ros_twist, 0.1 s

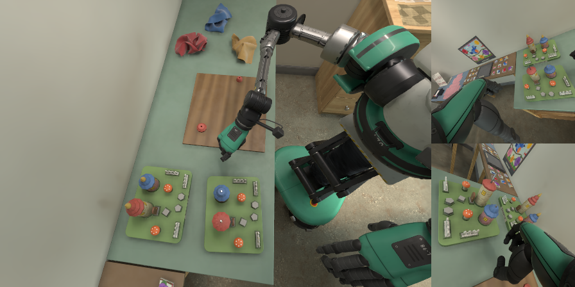R 523 -179 124, 0 0 -100, 94 35 0, 16, tips 17 25 106, 17 68 108, 7 44 74, -10 40 66, -21 39 59. L 439 153 361, 0 0 -100, -100 0 0, 96, tips 15 12 123, 21 -106 124, 4 -106 125, -13 -107 122, -28 -104 102. Base. Camera 655 30 797, -12 -37 -92, -92 39 -3

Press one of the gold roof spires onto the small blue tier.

right_twist: {linear: {x: -0.134, y: -0.155, z: -0.115}, angular: {x: 0.01, y: 0.04, z: -0.18}}
right_gripper: {position: 0.015}
right_thumb: {thumb_x: 0.000, thumb_y: 0.000, thumb_z: 0.000}
right_index: {index_x: 0.001, index_y: 0.014, index_z: 0.001}
right_middle: {middle_x: 0.000, middle_y: 0.000, middle_z: 0.000}
right_ring: {ring_x: 0.000, ring_y: 0.000, ring_z: 0.000}
right_little: {little_x: 0.000, little_y: 0.000, little_z: 0.000}
left_twist: {linear: {x: 0.000, y: 0.000, z: 0.000}, angular: {x: 0.00, y: 0.00, z: 0.00}}
left_gripper: {position: 0.096}
left_thumb: {thumb_x: 0.000, thumb_y: 0.000, thumb_z: 0.000}
left_index: {index_x: 0.000, index_y: 0.000, index_z: 0.000}
left_middle: {middle_x: 0.000, middle_y: 0.000, middle_z: 0.000}
left_ring: {ring_x: 0.000, ring_y: 0.000, ring_z: 0.000}
left_little: {little_x: 0.000, little_y: 0.000, little_z: 0.000}
cmd_vel: {linear: {x: 0.000, y: 0.000}, angular: {z: 0.00}}
